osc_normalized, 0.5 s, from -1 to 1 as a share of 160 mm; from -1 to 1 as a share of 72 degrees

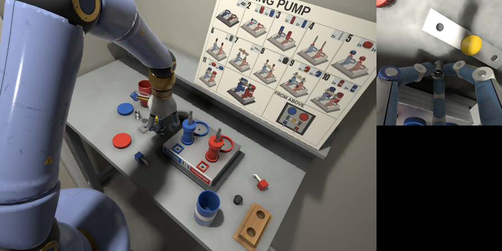R 509 82 29, 0 0 -100, 98 -18 0, 15, tips 0 -18 143, 12 7 142, -13 7 142. Base. Camera 105 -231 589, 61 32 -73, 54 -84 8

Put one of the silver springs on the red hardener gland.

[0.002, 0.000, -0.022, 0.000, 0.000, 0.000, 0.51, 0.000, -0.055, 0.027, 0.069, 0.045, 0.039, -0.073, 0.043, 0.041, 0.000, 0.000, 0.000]
